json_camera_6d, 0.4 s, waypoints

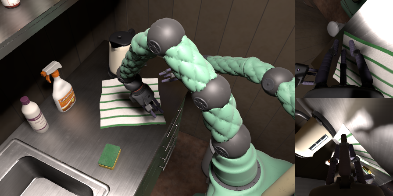R 86 -109 1252, -77 20 61, 57 65 50, 30. L 43 61 1091, 52 64 56, -62 74 -26, 30. Camera 1857, 0 -64 -77
{"right": {"position": [0.086, -0.109, 1.252], "rotation": [0.301, -0.730, 0.613, 0.569, 0.653, 0.499], "gripper": 0.030}, "left": {"position": [0.043, 0.061, 1.091], "rotation": [0.584, 0.212, -0.783, -0.622, 0.737, -0.265], "gripper": 0.030}}

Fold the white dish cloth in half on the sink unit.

{"right": {"position": [0.044, -0.101, 1.287], "rotation": [0.302, -0.732, 0.611, 0.577, 0.650, 0.495], "gripper": 0.030}, "left": {"position": [0.075, 0.096, 1.125], "rotation": [0.596, 0.203, -0.777, -0.609, 0.745, -0.272], "gripper": 0.030}}
